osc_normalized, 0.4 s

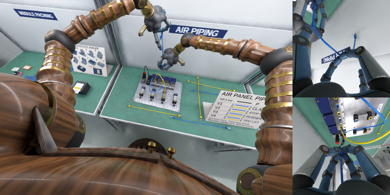R 774 62 270, 5 47 -88, -58 73 36, 9, tips 0 -14 178, 15 0 178, 1 15 178, -14 -1 178. L 849 99 509, 58 -38 -72, 13 92 -37, 0, tips 0 7 164, 115 0 177, 0 -10 163, -116 0 177. Base. Camera 105 18 870, 49 13 -86, 25 -97 0

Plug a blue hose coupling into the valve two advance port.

[0.047, 0.011, -0.316, -0.091, -0.013, -0.149, 1.00, 0.000, 0.000, 0.000, 0.000, -0.008, 0.000, -0.003, 0.003, 0.006, -0.006, 0.006, 0.000, 0.045, 0.043, -0.378, 0.022, -0.149, -0.419, 1.00, 0.000, 0.000, 0.000, 0.000, 0.000, 0.000, 0.000, 0.000, 0.000, 0.000, 0.000, 0.000, 0.000, 0.000, 0.000]
